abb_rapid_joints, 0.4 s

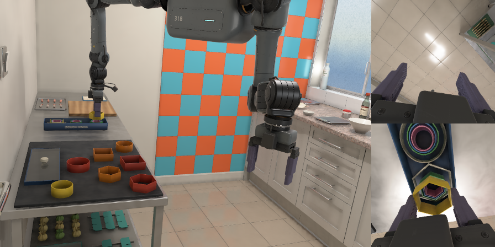R joints -11 93 -91 88 12 4 125, -20 -648 83, 0 0 -100, -56 -83 0, 63. L joints -16 -4 29 123 14 -107 -43, 274 421 190, 0 0 -100, 0 -100 0, 94. Torso joints 666. Base. Camera 1080 726 524, -78 -57 -26, -61 79 9
T_ROB_R: MoveAbsJ [-11.0,92.7,-90.9,87.9,12.1,4.4,124.8], vmax, fine, tool0;
T_ROB_R: g_MoveTo 63.3;
T_ROB_L: MoveAbsJ [-15.9,-4.4,29.4,122.7,13.9,-107.1,-42.7], vmax, fine, tool0;
T_ROB_L: g_MoveTo 94.0;
Set_torso [665.6];
Set_base [0.0,0.0,0.0];

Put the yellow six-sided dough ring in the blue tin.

T_ROB_R: MoveAbsJ [-10.8,90.9,-90.6,86.1,11.5,4.3,124.7], vmax, fine, tool0;
T_ROB_R: g_MoveTo 60.3;
